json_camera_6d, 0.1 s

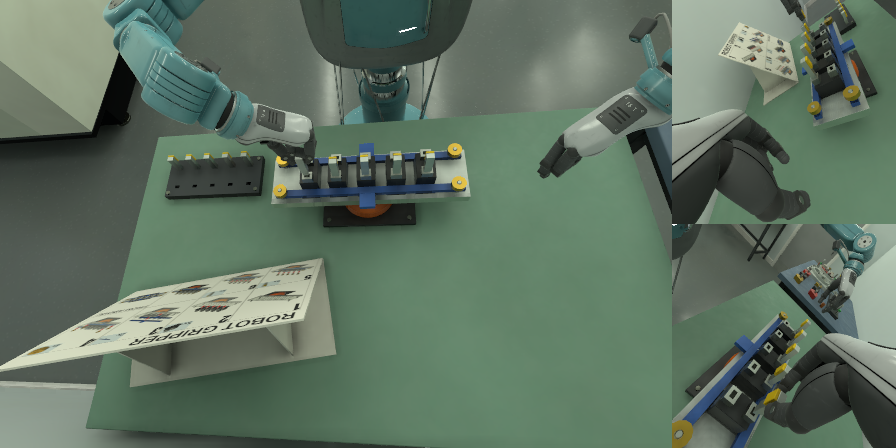R -63 -114 579, 13 37 92, 99 -3 -13, 2, tips 15 34 124, 16 58 125, 6 45 63. L 361 -96 533, 13 36 93, 87 -49 7, 24, tips 16 -20 124, 15 -74 125, 6 -44 74. Base. Camera 678, -13 -36 -92
{"right": {"position": [-0.063, -0.114, 0.579], "rotation": [0.016, -0.930, 0.368, 0.991, -0.033, -0.127], "gripper": 0.002, "thumb": [0.015, 0.034, 0.124], "index": [0.016, 0.058, 0.125], "middle": [0.006, 0.045, 0.063]}, "left": {"position": [0.361, -0.096, 0.533], "rotation": [-0.480, -0.794, 0.373, 0.868, -0.492, 0.068], "gripper": 0.024, "thumb": [0.016, -0.020, 0.124], "index": [0.015, -0.074, 0.125], "middle": [0.006, -0.044, 0.074]}, "base": [0.000, 0.000, 0.000]}

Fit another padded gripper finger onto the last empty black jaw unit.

{"right": {"position": [-0.062, -0.113, 0.583], "rotation": [0.016, -0.930, 0.368, 0.991, -0.033, -0.127], "gripper": 0.000, "thumb": [0.016, 0.045, 0.121], "index": [0.017, 0.047, 0.122], "middle": [0.006, 0.045, 0.063]}, "left": {"position": [0.361, -0.096, 0.534], "rotation": [-0.480, -0.794, 0.373, 0.868, -0.492, 0.068], "gripper": 0.024, "thumb": [0.015, -0.020, 0.124], "index": [0.015, -0.074, 0.125], "middle": [0.006, -0.044, 0.074]}, "base": [0.000, 0.000, 0.000]}
